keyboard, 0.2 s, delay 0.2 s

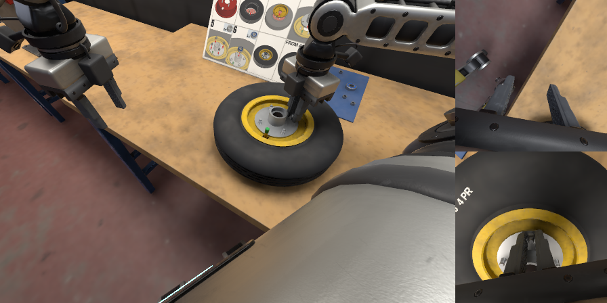R 164 323 349, 0 100 0, 46 0 -89, 13. L -234 256 283, 0 100 0, 30 0 95, 50. Base. Head -32 54. Camera 408, 0 81 59, 100 0 0

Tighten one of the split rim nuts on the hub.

R> r1 x2
